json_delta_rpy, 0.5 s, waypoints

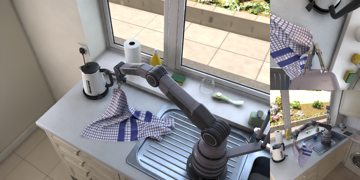R 552 347 169, 24 11 -96, 93 -32 19, 2. Camera -561 414 1272, 69 -10 -71, -22 -97 -7

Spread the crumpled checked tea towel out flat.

{"arm": {"position": {"x": 53.3, "y": -19.6, "z": -95.2}, "rotation": {"roll": 10.5, "pitch": -3.9, "yaw": -18.1}, "grip": 0.00}}
